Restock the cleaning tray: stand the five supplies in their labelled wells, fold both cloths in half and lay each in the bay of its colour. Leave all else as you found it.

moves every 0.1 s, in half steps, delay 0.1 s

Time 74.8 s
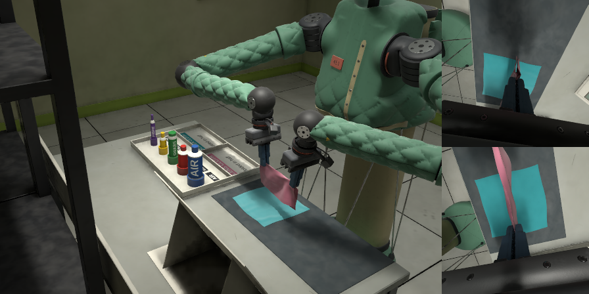C528 R535680567508598483415498448003e467642684 L553682536492598516415501448003e670631468

R432496596 L442498597
R436494595500498500500 L440500594499498502500
R438496596 L439502598
R442498595 L439500598502498501500
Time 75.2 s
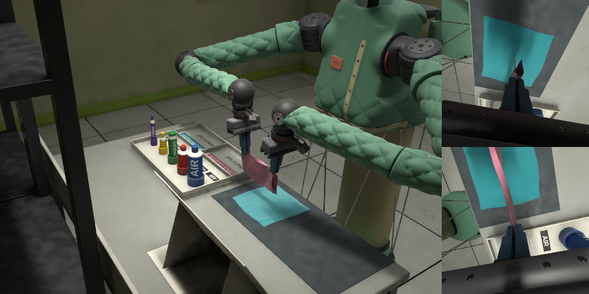C528 R520680587509598484415499447003e465639710 L540682556491598516415501447003e645638471

R440498594 L437500598e377524543
R437496591500498500500 L434500594
R439496594e526470609 L436498595499498502500
R442498595e530466604 L439498592
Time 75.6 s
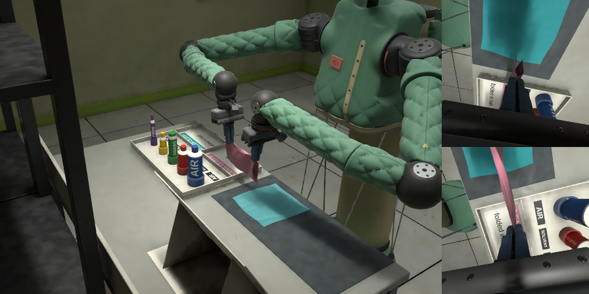C528 R506680606509598484416499446003e468634736 L526683576492598516416502446003e620643479

R442498595502498501500e534472603 L441500592
R444504589e536480589 L445504587
R452518571e532488571 L454518571
R464532547 L467534550500498500500
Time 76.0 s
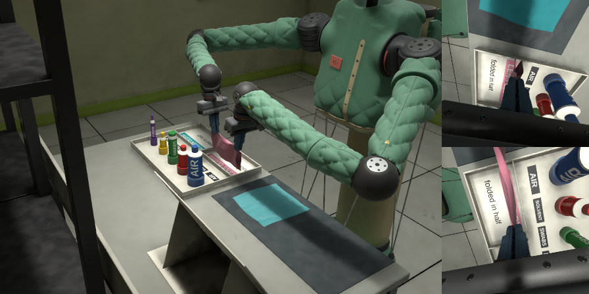C528 R493681626509598484417499445003e475627759 L512683595491598516416501446003e598646491

R481540526 L483544526
R494540511 L493538508
R501524503499500502500 L499520502
hold
